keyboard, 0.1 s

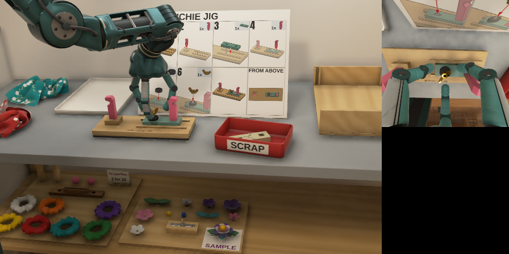R -129 475 1123, 0 100 0, 77 0 -63, 54, tips 0 -35 152, 31 18 152, -30 17 153. Camera 541, -3 43 90, 100 6 0

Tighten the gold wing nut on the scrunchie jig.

> d1 r1 w2
